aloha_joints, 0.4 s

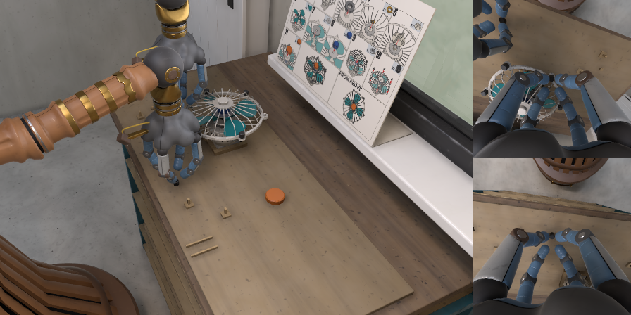R joints 47 -14 -60 107 -12 -100 -42, 454 -67 59, 0 0 -100, 61 79 0, 23, tips 0 -22 179, 22 0 179, 0 21 179, -22 0 179. L joints 32 80 -125 108 -114 61 -122, 537 94 146, 0 0 -100, -88 47 0, 24, tips 0 22 179, 21 0 179, 0 -21 179, -22 0 179. Torso joints 572. Base. Camera 230 -881 819, 33 68 -65, 90 -43 0
[0.558, 1.388, -2.188, 1.887, -1.991, 1.065, -2.136, 0.12, 0.000, 0.022, 0.179, 0.021, 0.000, 0.179, 0.000, -0.021, 0.179, -0.022, 0.000, 0.179, 0.812, -0.242, -1.049, 1.871, -0.212, -1.744, -0.731, 0.12, 0.000, -0.022, 0.179, 0.022, 0.000, 0.179, 0.000, 0.021, 0.179, -0.022, 0.000, 0.179, 0.572, 0.000, 0.000, 0.000]

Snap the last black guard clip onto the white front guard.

[0.555, 1.385, -2.195, 1.885, -1.993, 1.061, -2.149, 0.12, 0.000, 0.022, 0.179, 0.021, 0.000, 0.179, 0.000, -0.022, 0.179, -0.021, 0.000, 0.179, 0.810, -0.243, -1.048, 1.871, -0.216, -1.742, -0.728, 0.12, 0.000, -0.021, 0.179, 0.022, 0.000, 0.180, 0.000, 0.022, 0.180, -0.022, 0.001, 0.179, 0.572, 0.000, 0.000, 0.000]
